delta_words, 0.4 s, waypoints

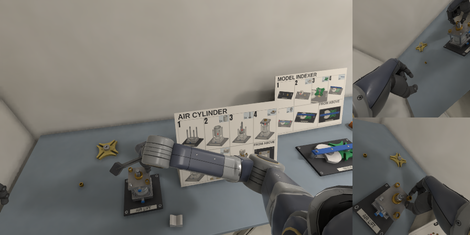R -107 545 345, 1 100 0, -46 1 89, 8, tips 17 30 124, 16 62 126, 7 44 64, -10 42 56, -22 41 51. L -428 440 161, 0 100 1, -4 1 -100, 12, tips 15 -28 124, 15 -66 125, 7 -44 74, -10 -40 66, -21 -39 60. Base. Head -18 42. Camera 672, 0 67 74, 100 0 0

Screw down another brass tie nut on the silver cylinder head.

R up 1 ccw 46 open 1t499500500i500502500m500499507r500499507l500498505 L left 1 tipaway 0 close 1t500500500i500500500m500501500r500500500l501500499 B500500500 E501500
